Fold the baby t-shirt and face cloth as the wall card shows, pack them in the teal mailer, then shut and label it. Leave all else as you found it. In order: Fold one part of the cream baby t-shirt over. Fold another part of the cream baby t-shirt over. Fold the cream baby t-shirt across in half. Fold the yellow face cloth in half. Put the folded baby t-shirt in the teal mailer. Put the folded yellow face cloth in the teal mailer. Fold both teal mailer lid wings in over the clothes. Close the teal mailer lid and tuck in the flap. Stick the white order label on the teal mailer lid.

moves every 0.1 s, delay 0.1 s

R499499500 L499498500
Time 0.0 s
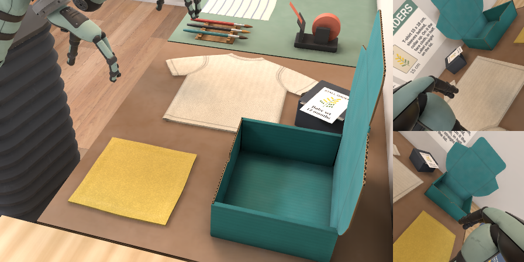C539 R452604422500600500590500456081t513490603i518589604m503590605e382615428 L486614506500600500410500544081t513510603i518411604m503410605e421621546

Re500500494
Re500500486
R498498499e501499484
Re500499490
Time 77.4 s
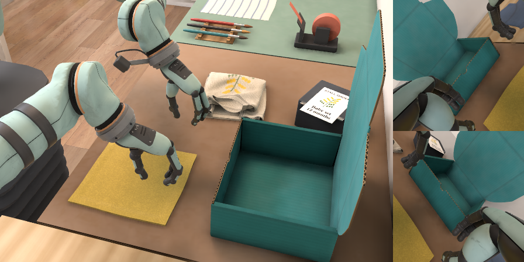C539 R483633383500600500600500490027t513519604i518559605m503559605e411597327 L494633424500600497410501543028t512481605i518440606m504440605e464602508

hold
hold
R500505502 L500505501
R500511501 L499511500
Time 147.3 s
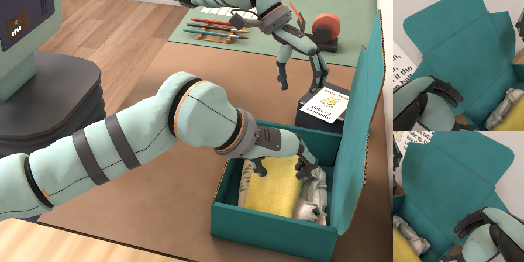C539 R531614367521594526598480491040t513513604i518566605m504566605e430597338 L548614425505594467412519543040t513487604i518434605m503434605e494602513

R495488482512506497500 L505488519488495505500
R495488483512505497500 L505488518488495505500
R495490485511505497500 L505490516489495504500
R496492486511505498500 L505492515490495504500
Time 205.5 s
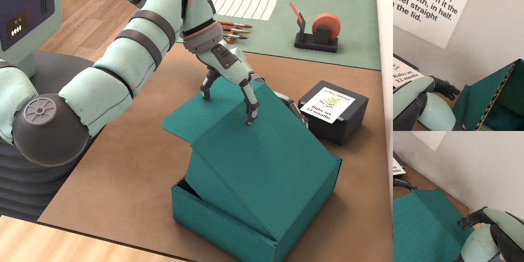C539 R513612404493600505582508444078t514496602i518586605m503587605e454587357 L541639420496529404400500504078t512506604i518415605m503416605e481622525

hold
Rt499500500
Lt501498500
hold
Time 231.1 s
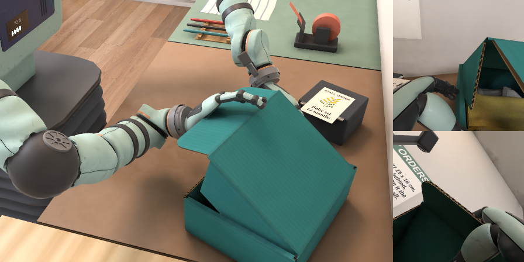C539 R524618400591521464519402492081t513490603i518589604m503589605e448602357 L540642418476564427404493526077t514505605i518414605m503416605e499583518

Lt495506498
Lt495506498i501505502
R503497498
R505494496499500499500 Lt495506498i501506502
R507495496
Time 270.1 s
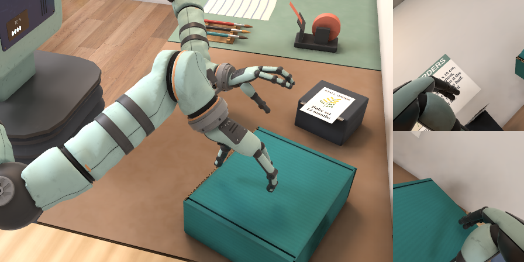C539 R520630380511599508585495448081t513489603i518589604m503590605e435611349 L543639451580546462459589520078t513506605i518416605m503415605e484611539

R492501460506504493500
R492501462506504492500
R493501465505504493500
R494501470504503495500
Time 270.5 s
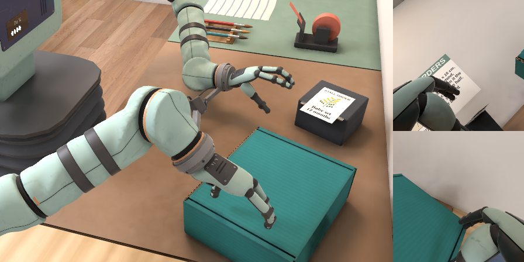C539 R517631362522596516581491442081t513489603i518589604m503590605e422611340 L543639451580546462459589520078t513506605i518416605m503415605e484611539

R496502479503502496500
R498504487502502497500
R500507495
R500511500
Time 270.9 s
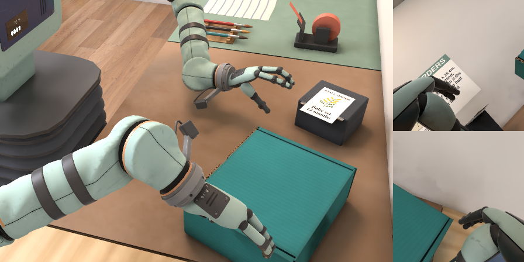C539 R516632353529594520579489439081t513489603i518589604m503590605e415612337 L543639451580546462459589520078t513506605i518416605m503415605e484611539

R501516503
R501519504
R501518504
R501515504
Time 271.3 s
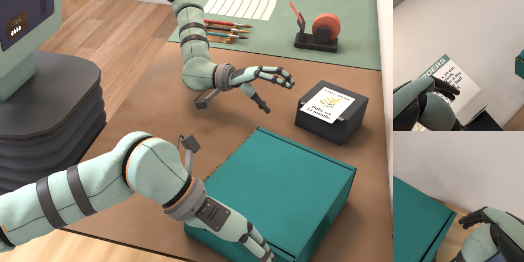C539 R517640353529593520578489439081t513489603i518589604m503590605e414615339 L543639451580546462459589520078t513506605i518416605m503415605e484611539

R503510504500499500500
R504506504
R506503505500498500500
R507501505500497500500
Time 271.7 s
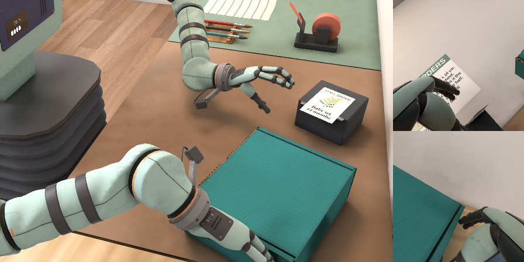C539 R519646354529593521579489439081t513489603i518589604m503590605e415618341 L543639451580546462459589520078t513506605i518416605m503415605e484611539

R508500504500496500500
R510498504500495499500
R511498503500494500500
R512499503500492500500i501500500
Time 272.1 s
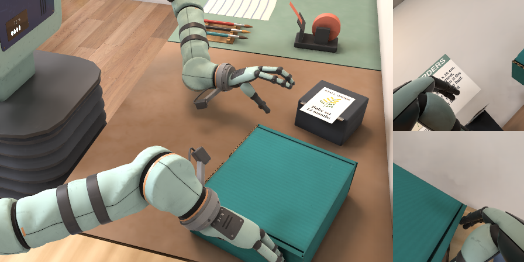C539 R523646356528593523582489444081t513489603i517589604m503590605e419617342 L543639451580546462459589520078t513506605i518416605m503415605e484611539

R512498503500492499500
R512498503500493500500
R512497503500493500500
R511498503500494500500
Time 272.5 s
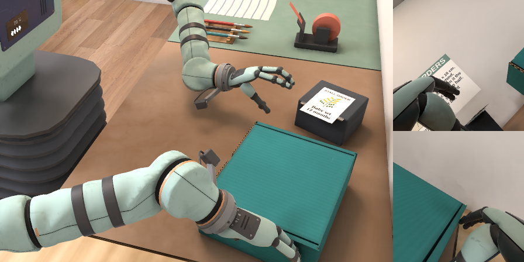C539 R528647357525593526588489454081t513489603i518589604m503590605e423615343 L543639451580546462459589520078t513506605i518416605m503415605e484611539

R510498503500494500500
R510498503500494499500
R509498503500494499500
R509497504500495499500
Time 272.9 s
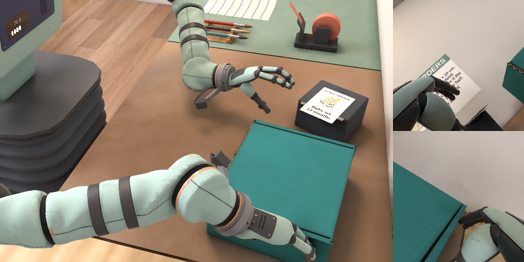C539 R533647358522593528592489463081t513489603i518589604m503590605e428613345 L543639451580546462459589520078t513506605i518416605m503415605e484611539

R507498503500496500500
R505498502499497500500
R502498502
hold
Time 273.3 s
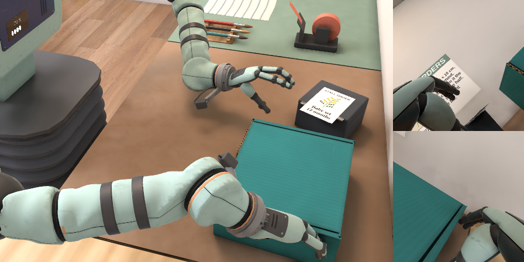C539 R537646359520593529594489469081t513489603i518589604m503590605e432612346 L543640451580546462459589520078t513506605i518416605m503415605e484611539

hold
hold
R498496498 L501499500t500496500i500504500m500504500
R497493495 L502499499t500490500i500510500m500510500
R497492494 L502499498t500489500i500511500m500512500
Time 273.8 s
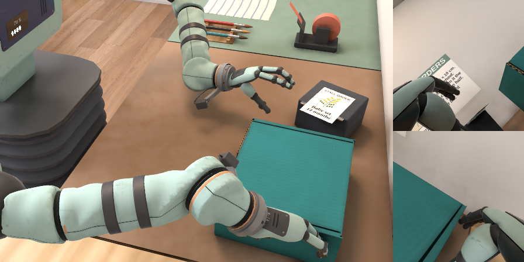C539 R537646359520594529594489469081t513489603i518589604m503590605e432611346 L544640451580546462459589520076t513505605i518417606m503416605e484611539

R497491494 L503500498t500490500i500510500m500512500
R497489496500499500500 L504500499t500490500i500511500m500512500
R496487498499498500500 L504500499t500489500i500511500m500512500
R495485499498497499500 L503500498t500490500i500511500m500512500
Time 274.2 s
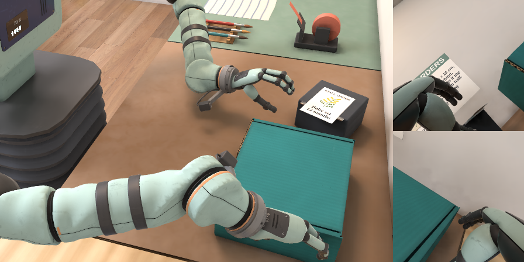C539 R536643356520594529595489469081t513489603i518589604m503590605e431610345 L545640450580546462459589520049t513492605i517431606m503431605e485612538

R494484499498495499500 L504500498t500490500i500506500m500505500
R494483500497494499500 L505500498t500498500i500504500m500502500
R493483501496493499500 L505500498t500493498i500507498m500504499
R493483501496492499500 L505500498t500498500i500503500m500503500
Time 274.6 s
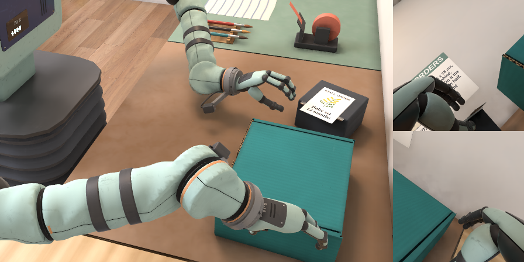C539 R534636356520594527596487476081t513489603i518589604m503590605e430607342 L548641448580546462459589520029t513482605i517441606m503441605e485612536

R493484501497492498500 L504499497t500494498i500504499m500502499
R493486501497492498500 L505499497t501484496i500509498m500504499
R493489502497491499500 L505499497t500498500i500501500m500501500
R494490503496490498500 L506499498t501493499i500504499m500503500e504497493
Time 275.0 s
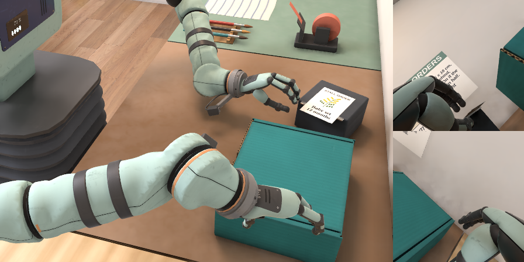C539 R531630356519595524598483489081t513489603i518589604m503590605e428604339 L550642447580546462459589520016t513474603i517447604m503444604e486612534

R495491504496489498500 L506498498t499508502i500494501m500498501
R495492506497487498500 L507498497
R495493507497485497500 L508498496
R496494508496485497500 L508498496
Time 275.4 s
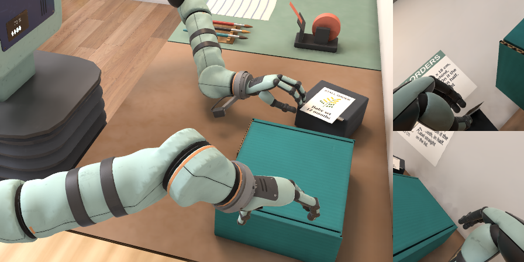C539 R529627357518596521598480507081t513489603i518589604m503590605e427603338 L554642446580545462459589520017t513475604i517446605m503445605e487611531

R496494508496484497500 L508497496
R496493508497485497500 L507498497
R497494508498487498500 L506498497
R497496507498489498500 L505498498
